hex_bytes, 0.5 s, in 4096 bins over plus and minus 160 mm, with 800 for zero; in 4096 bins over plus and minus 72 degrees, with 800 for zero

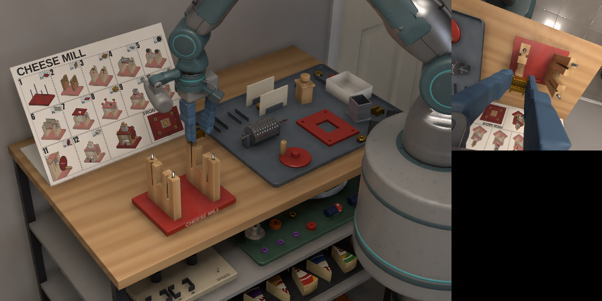R -68 984 1409, 1 100 1, -81 1 -59, 26. Base. Camera 1165, 0 59 81, 100 -1 0

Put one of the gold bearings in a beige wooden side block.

8B3C108657F57FE7E5FEA800800800
